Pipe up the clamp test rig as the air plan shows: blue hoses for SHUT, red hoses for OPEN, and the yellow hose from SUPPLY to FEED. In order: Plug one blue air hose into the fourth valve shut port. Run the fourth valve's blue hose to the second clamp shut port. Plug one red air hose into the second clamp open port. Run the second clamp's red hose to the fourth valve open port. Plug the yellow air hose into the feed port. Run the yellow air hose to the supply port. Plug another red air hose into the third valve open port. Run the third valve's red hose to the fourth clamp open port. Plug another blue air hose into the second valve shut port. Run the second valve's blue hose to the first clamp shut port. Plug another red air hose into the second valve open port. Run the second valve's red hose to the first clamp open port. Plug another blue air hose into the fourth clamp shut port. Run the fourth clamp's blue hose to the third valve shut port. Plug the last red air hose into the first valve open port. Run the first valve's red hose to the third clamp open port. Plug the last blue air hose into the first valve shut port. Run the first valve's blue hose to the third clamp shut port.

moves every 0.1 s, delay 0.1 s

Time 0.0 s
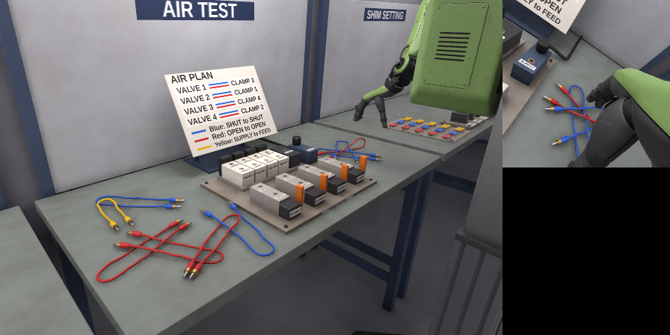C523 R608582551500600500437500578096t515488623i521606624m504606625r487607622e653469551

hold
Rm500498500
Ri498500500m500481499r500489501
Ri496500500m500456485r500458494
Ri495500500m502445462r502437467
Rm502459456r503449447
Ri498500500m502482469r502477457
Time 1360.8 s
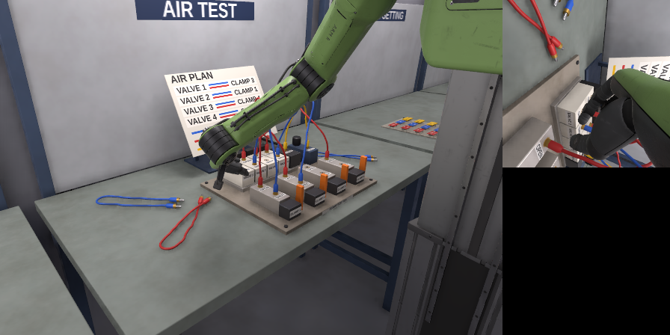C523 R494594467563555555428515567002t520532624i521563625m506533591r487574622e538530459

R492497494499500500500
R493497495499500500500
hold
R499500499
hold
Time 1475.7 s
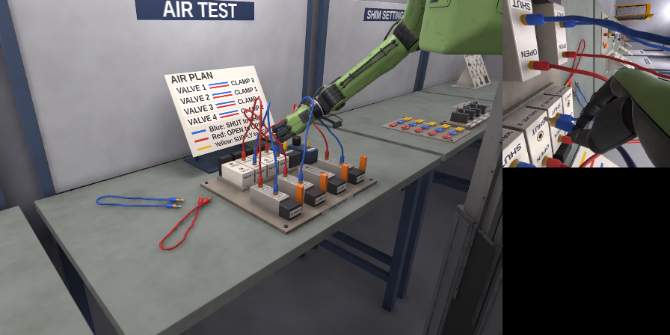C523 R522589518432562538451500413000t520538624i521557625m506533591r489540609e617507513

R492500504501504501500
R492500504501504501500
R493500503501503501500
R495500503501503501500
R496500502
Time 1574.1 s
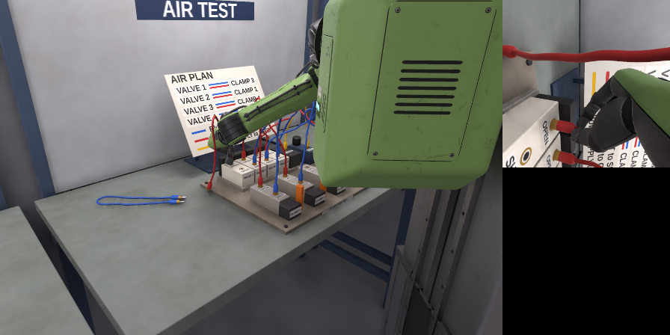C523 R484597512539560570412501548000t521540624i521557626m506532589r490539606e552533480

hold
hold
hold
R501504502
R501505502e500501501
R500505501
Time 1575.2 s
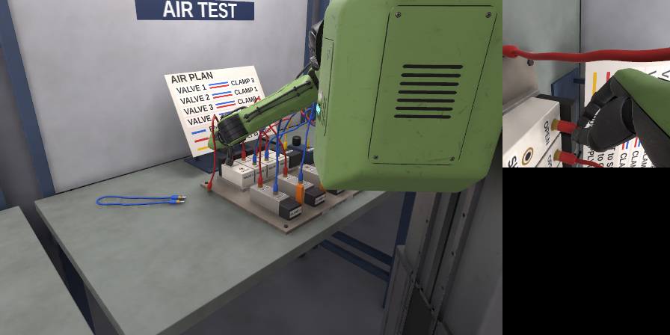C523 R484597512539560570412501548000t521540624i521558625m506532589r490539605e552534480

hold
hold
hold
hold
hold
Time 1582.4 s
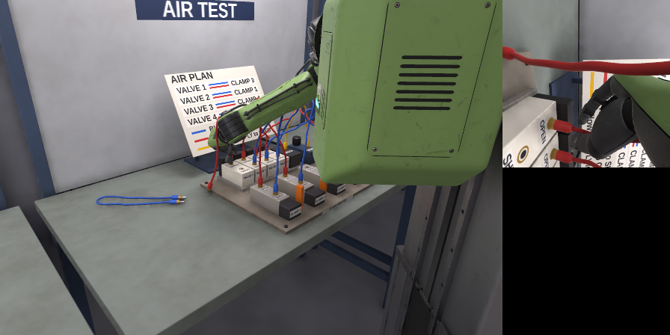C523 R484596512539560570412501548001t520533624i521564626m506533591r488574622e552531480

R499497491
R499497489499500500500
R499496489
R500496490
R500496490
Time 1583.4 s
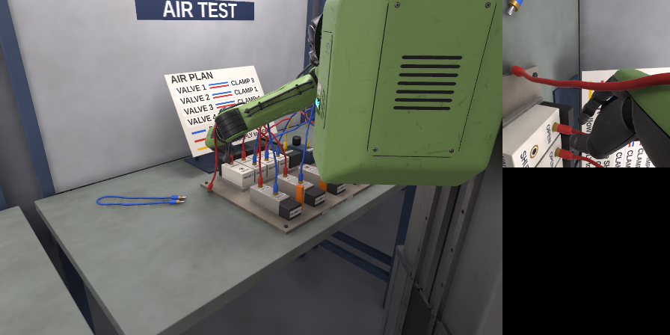C523 R484592501538562569412502548001t520533624i521564626m506533591r488574622e552534479

R500497491
R500497493
R500498494
R499499495499499500500
R499499496
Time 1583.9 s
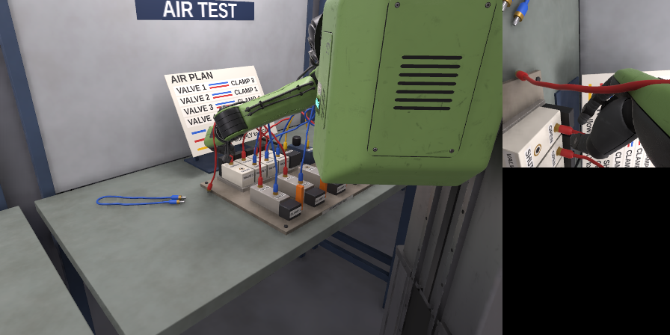C523 R484591497538562568412502547001t520533624i521564626m506533591r488574622e552536478

R500499496
hold
hold
hold
hold
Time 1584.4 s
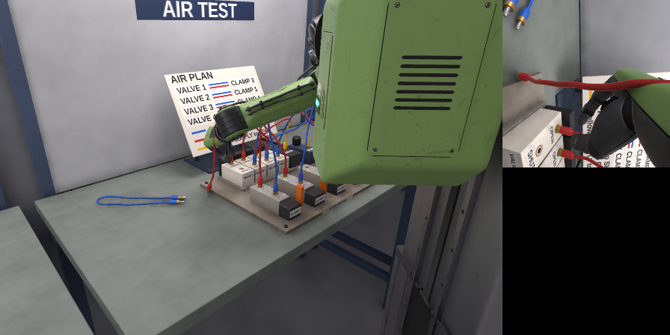C523 R484591496538563568412502547001t520533624i521564626m506533591r488574622e552536478

R502499499
R503498497500499500500
R504498496500498500500
R505499495500497501500
R505500492500497501500
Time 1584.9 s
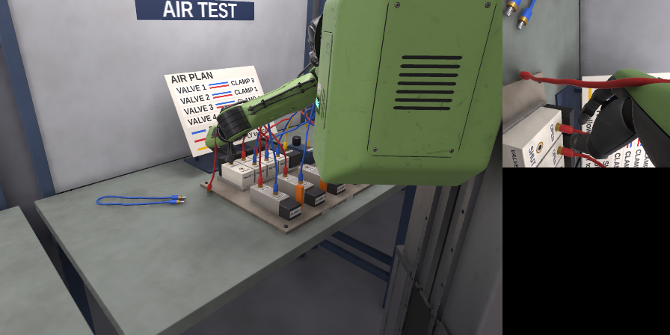C523 R485590494536562569411502545001t520533624i521564626m506533591r488574622e552534479

R505501490499497500500
R503501489498496500500
R502501489498496500500
R501501488497496500500
R499501488497497500500
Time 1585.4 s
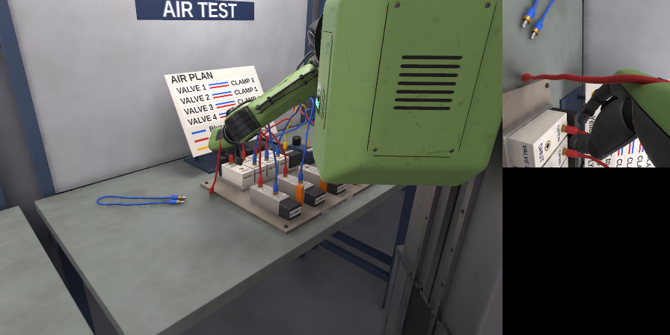C523 R487591489531564570408502538001t520533624i521564626m506533591r488574622e551527482

R498500489497497501500
R497500490497497501500
R497500489497497500500
R498501488497497500500
R498500488497496500500
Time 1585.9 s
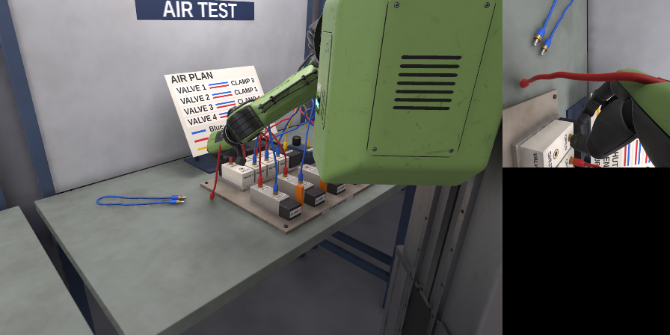C523 R485591483526568568406503533001t520533624i521564626m506533591r488574622e552528481

R499500488497496500500
R499500489498497500500
R499500490498497500500
R499501492498497500500
R499500493499497499500
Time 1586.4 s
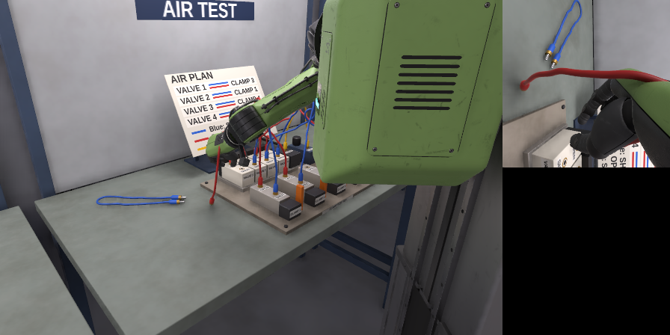C523 R485593478522572566404505527001t520533624i521564626m506533591r488574622e554529480

R499499494499498499500
R500499495
R500498496500499500500
R499498496500499500500
R499498498500499500500
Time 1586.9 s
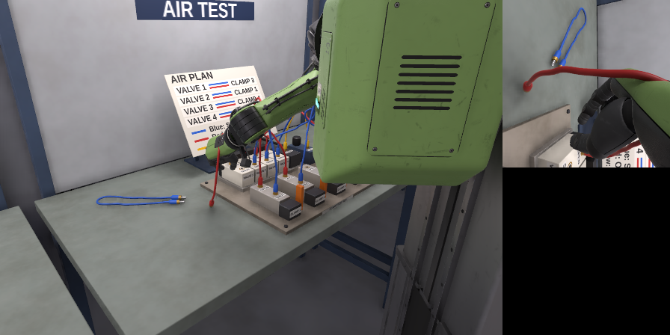C523 R484594476521573565403506524001t520533624i521564626m506533591r488574622e555531480

hold
hold
hold
hold
R501497501
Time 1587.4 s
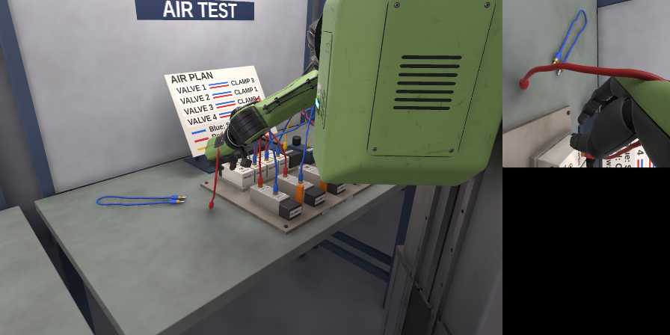C523 R484594475520573565403506523001t520533624i521564626m506533591r488574622e555531480

R501497502501500501500
R502498502
R502499502500500501500
R503500500499500502500
R504502498498500502500
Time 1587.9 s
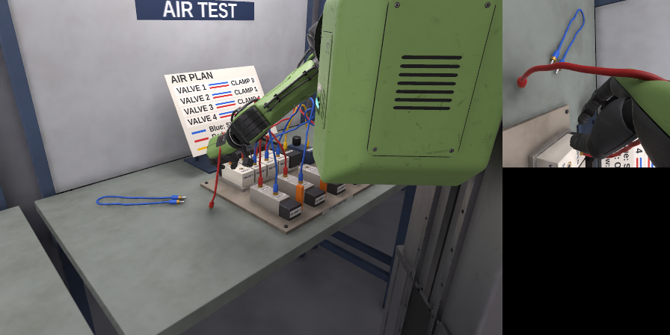C523 R485594477519574565403504523001t520533624i521564626m506533591r488574622e551524482

R504504495497500502500
R505506494496501501500
R505506494496501501500e493492501
R505505494496501501500
R504505493496501501500e494494501
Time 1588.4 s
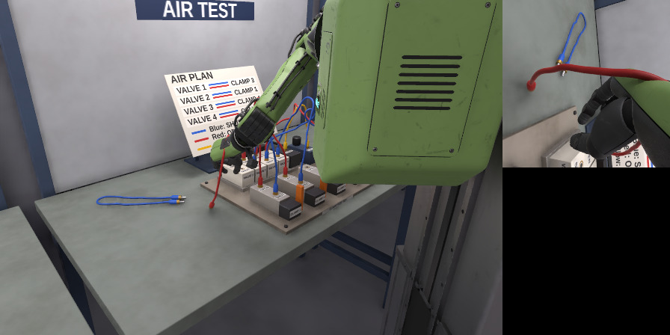C523 R487596474517578560403503524001t520533624i521564626m506533591r488574622e544514485

R504505493495502501500
R504505493495502501500e495495500
R505505492495502502500e491492501
R504504492495502502500e493495501
R503504491495502502500e496498500
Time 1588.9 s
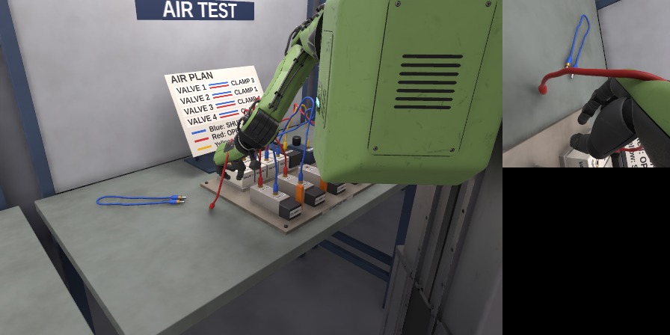C523 R489600470517584552404502527001t520533624i521564626m506533591r488574622e541511485

R504503491495502501500e490494500
R505503491496502501500e486492500
R505502492496502501500
R504502492496503501500
R505502492496503501500e512507500
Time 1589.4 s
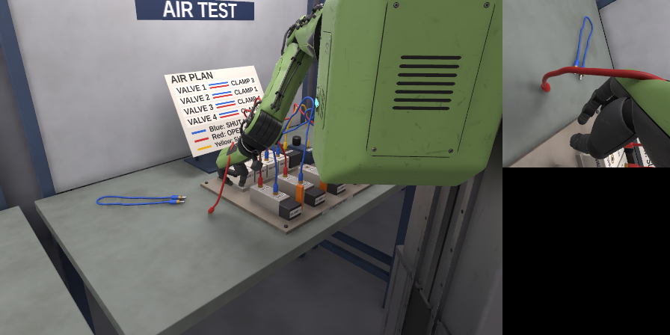C523 R491602465517589544405503531001t520533624i521564626m506533591r488574622e538510485

R506502492496502501500
R505501493496502501500e499499500
R504501493497502501500e492494500
R504501492497502500500
R505501492497502500500
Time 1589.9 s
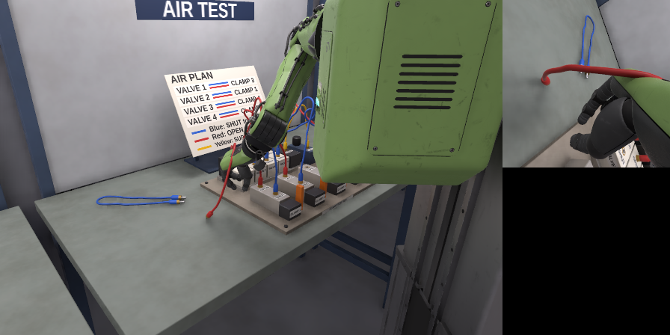C523 R494603461517592536406503535001t520533624i521564626m506533591r488574622e540511485

R504501494497502501500e505502500
R503501495497501501500
R503500496498501500500
R502500497499501500500e504501500
R501500497499501500500
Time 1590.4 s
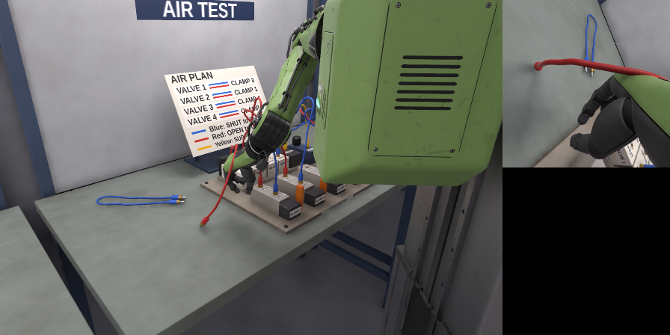C523 R496604458517593531407504537001t520533624i521564626m506533591r488574622e541511485

R501500497499501500500
Re502500500
R500500499500500500500e505502500
hold
hold
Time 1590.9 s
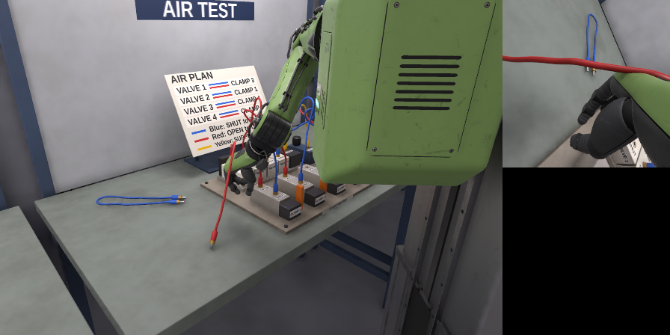C523 R497604457517594529408505538001t520533624i521564626m506533591r488574622e541512485

hold
hold
R499499499
R499498499e491494500
hold
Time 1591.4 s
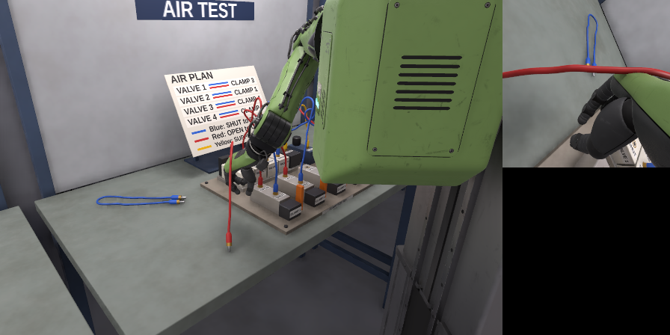C523 R497604457517594529408505538001t520533624i521564626m506533591r488574622e542512485

hold
hold
hold
R500497500
R500491500e500491500
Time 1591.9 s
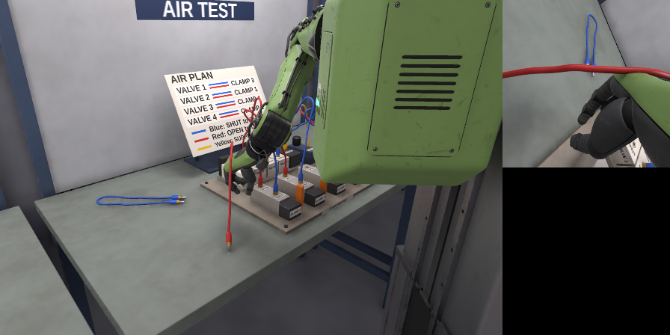C523 R497604457517594529408505538001t520533624i521564626m506533591r488574622e540511485

R500482500e501484500
R500476499e500478500
R500475500e499477500
R500479500e501479500
R499485500e502485500
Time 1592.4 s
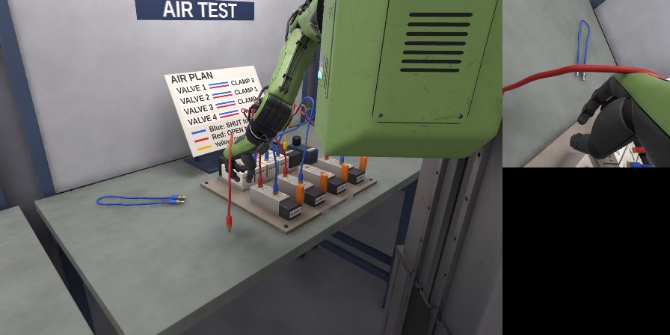C523 R497593457517594530408505538001t520533624i521564626m506533591r488574622e539501485

hold
hold
hold
hold
hold
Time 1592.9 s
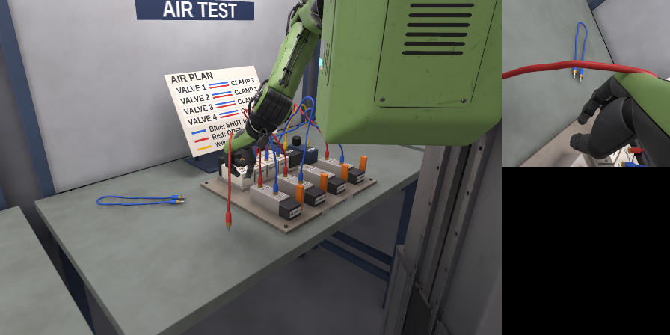C523 R496591457517594529408505538001t520533624i521564626m506533591r488574622e539498485

hold
hold
hold
hold
R499499500500499500500
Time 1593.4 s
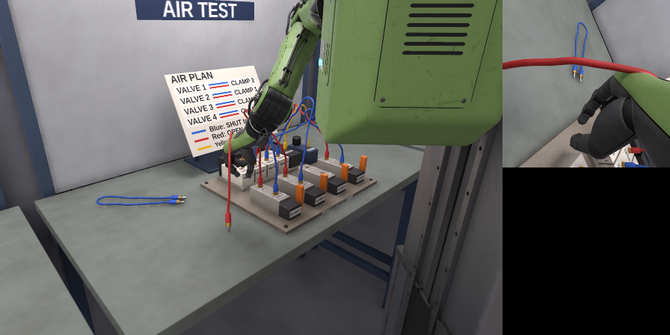C523 R497591457517594529408505538001t520533624i521564626m506533591r488574622e539498485

R499499500501498500500e507503500
R499498500501498500500e511505499
R499498499501497499500
R501500499502496498500e514509499
R504501498502496497500e521514497
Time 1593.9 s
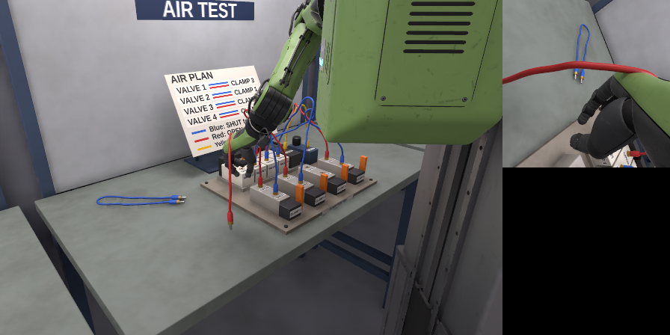C523 R496591457517593531406506534001t520533624i521564626m506533591r488574622e542499485

R508502495502495496500
R510502493501494495500
R512502491501493495500
R511502490501493494500
R511504492500494495500
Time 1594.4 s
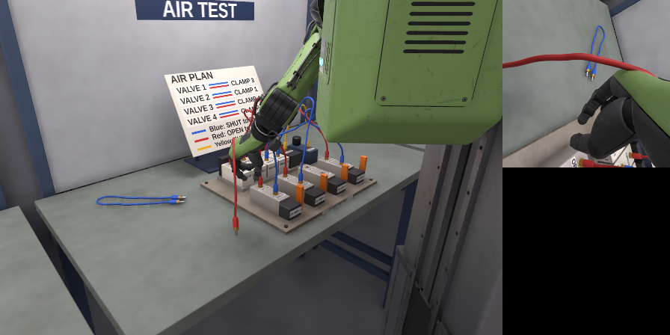C523 R502592454522591535404514524001t520533624i521564626m506533591r488574622e552505483

R512507495500494495500
R511509495500494495500
R510510494499494496500
R509510493498493496500
R507511492498492497500
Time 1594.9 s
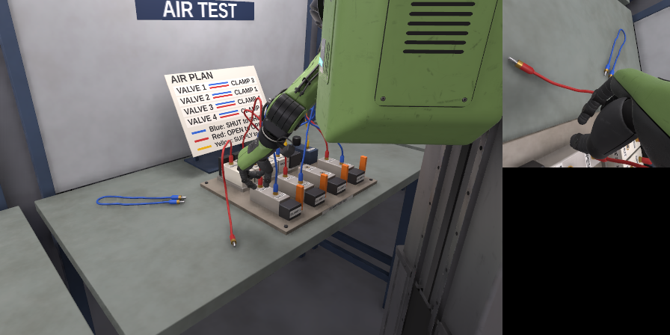C523 R508596451526589537403522513001t520533624i521564626m506533591r488574622e562512480

R505510490498491498500
R503508488497490498500
R500506486497489500500
R498505485498489501500
R496503485498490501500
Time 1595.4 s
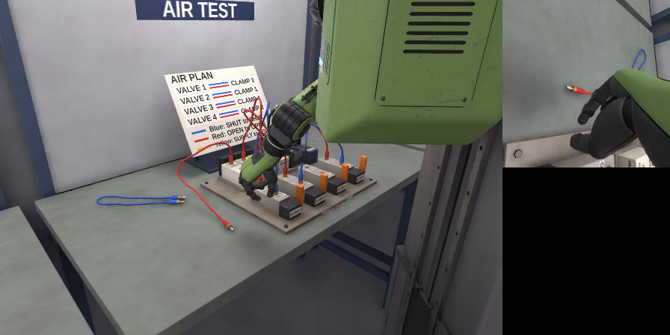C523 R509601445521590538404526494001t520533624i521564626m506533591r488574622e572519475

R495502485498490502500
R493502486498490503500
R492501487498491504500
R491500488498492504500
R490500488498492505500
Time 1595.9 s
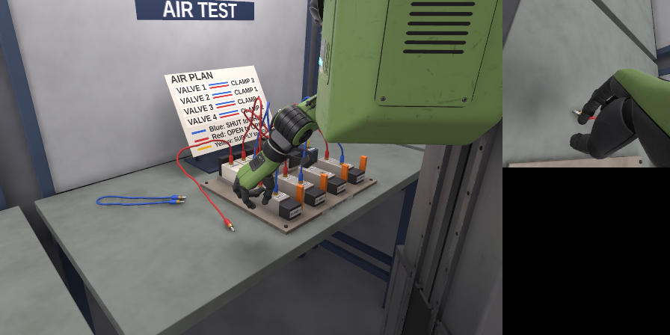C523 R506602438510592538405520475001t520533624i521564626m506533591r488574622e579526467

R489501489499493505500
R489501489499493505500
R490500489498493506500
R490500489498494506500
R489501490499495506500
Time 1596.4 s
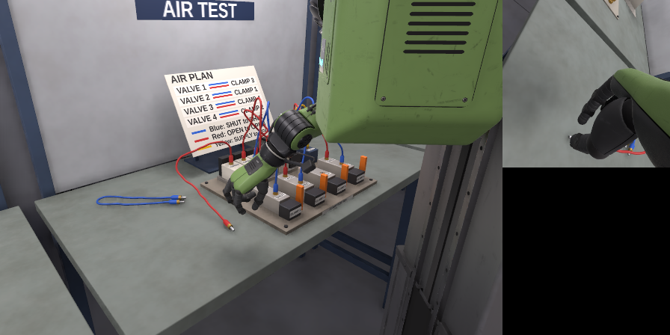C523 R500602431495593535408510462001t520533624i521564626m506533591r488574622e583532461

R490501490499496506500
R491501491499496506500
R492501493499497505500
R493501494499497505500
R493501494499498505500
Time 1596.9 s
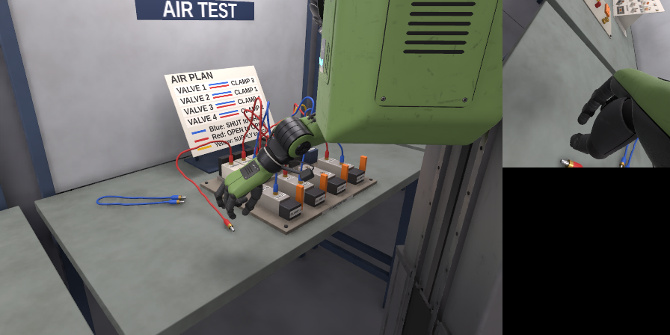C523 R494603427483593533411499455001t520533624i521564626m506533591r488574622e587539454

R494501495499498504500
R496501496499498503500
R497501497500499502500
R498500498500500502500
R498500498
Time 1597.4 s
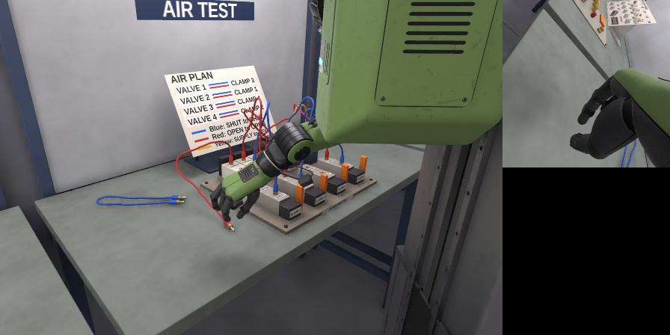C523 R491604424476592532412494453001t520533624i521564626m506533591r488574622e589542449

hold
hold
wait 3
R501500500
hold
hold
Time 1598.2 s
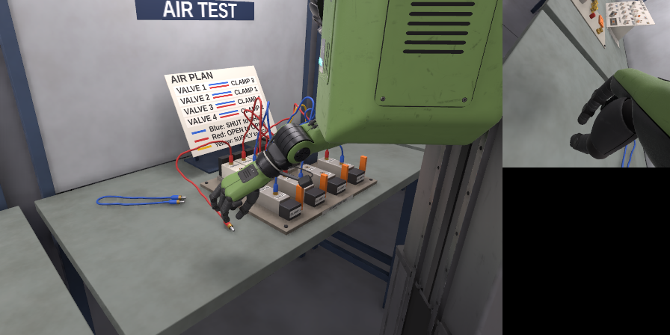C523 R491604424476592531412493453001t520533624i521564626m506533591r488574622e589542448

R500500500500500500500
hold
Rr500492500
Rr500491500
hold
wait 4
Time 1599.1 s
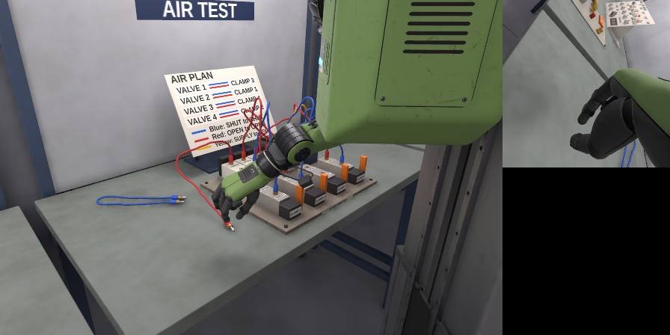C523 R491604424476592531412493453001t520533624i521564626m506533591r488565622e589542449

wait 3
R500501502500499500500
R500501504
R499501506501499499500
R498502507
R498502508501498500500
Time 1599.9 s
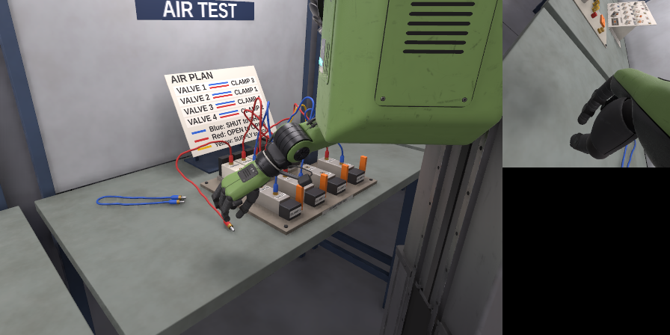C523 R491604426476592532413494451001t520533624i521564626m506533591r488565622e588540451

R498503510
R497504512501498499500
R496504514501498499500
R496505514501497499500
R496505513501497500500e490490514
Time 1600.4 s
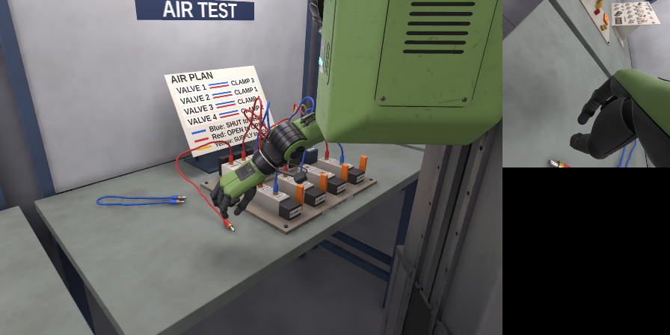C523 R489606433475592532415495448001t520533624i521564626m506533591r488565622e583535460

R497506513501498500500
R498507513502498500500
R498508512502498501500
R497508512501498501500
R497508513501498501500
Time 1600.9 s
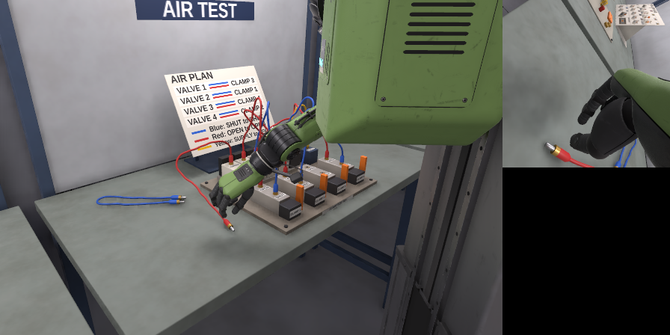C523 R488610440473591533417496444001t520533624i521564626m506533591r488565622e578532465

R497507512501498501500
R497506511501498501500
R497505510501499501500
R497505509501499501500
R498504507501499501500
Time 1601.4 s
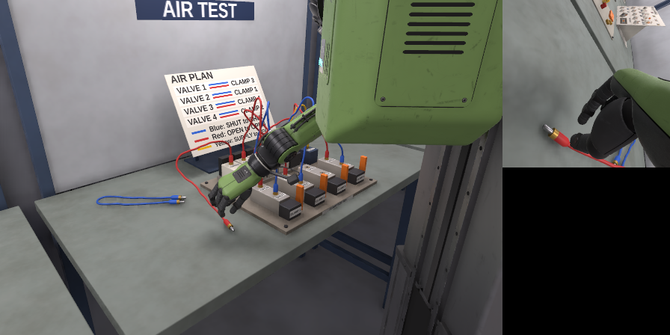C523 R486613446471589534419495442001t520533624i521564626m506533591r488565622e576531467

R498504506501499501500
R498503506
R499502505
R499502503500499501500
R499502502
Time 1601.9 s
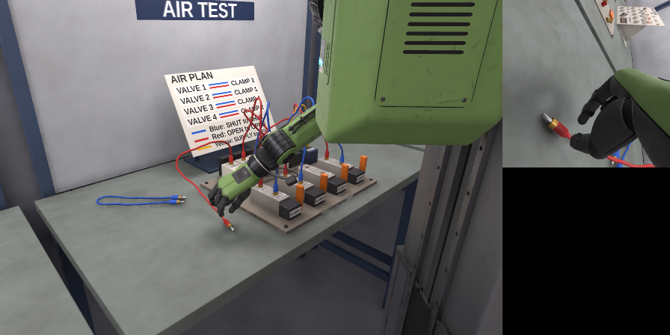C523 R485615449469589534420495440001t520533624i521564626m506533591r488565622e575531467

R499501502
R500501502501500500500
hold
hold
hold
R499501500500500501500
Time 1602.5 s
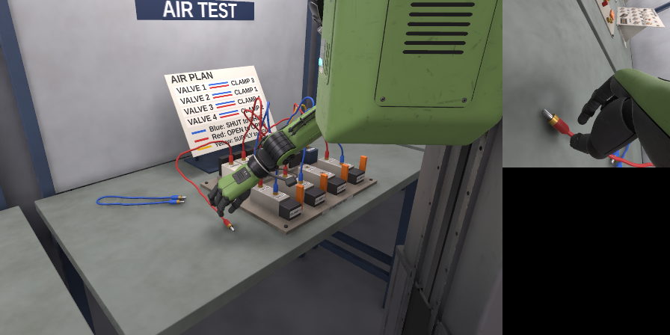C523 R485616450468588535420495440001t520533624i521564626m506533591r488565622e575531467

R497502501
R497503502500501502500
R497505502501501502500
R497506502501501502500
R497506502501501502500
